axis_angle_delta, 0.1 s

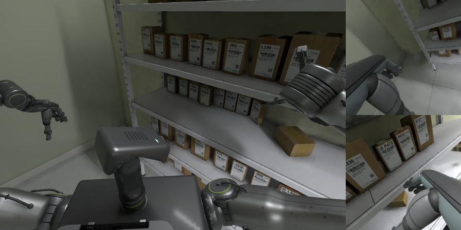R 232 -488 1250, 80 -4 -60, -11 -99 -9, 114, tips 18 -13 147, 25 124 148, 5 125 149, -15 125 145, -33 123 122. L 442 407 1057, 0 0 -100, -100 0 0, 114, tips 18 13 147, 25 -124 148, 5 -124 149, -15 -125 145, -33 -123 122. Camera -238 -99 1515, 85 -2 -52, -4 -100 -2

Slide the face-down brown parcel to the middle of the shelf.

right position: 0.0 -0.1 -2.4; rotation: 0.12 0.96 -0.25 0.1
left position: 0.0 -0.1 -2.4
